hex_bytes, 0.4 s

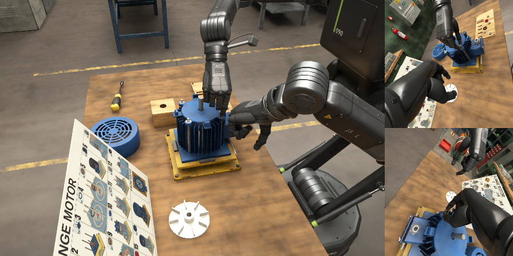R 77 491 674, 0 100 0, 3 0 -100, 2, tips 15 35 124, 15 61 125, 6 44 66, -10 41 59, -21 41 54. L 125 460 508, 0 100 0, 72 0 -69, 22, tips 15 -21 124, 15 -72 125, 6 -44 74, -10 -40 66, -21 -39 59. Base. Camera 702, -1 64 77, 100 1 0

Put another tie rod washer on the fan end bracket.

8047F2820800800800FFF800800800800800800800800800800800800800800800800800800800800800C57800800800800800800800800800800800800800800800800800800
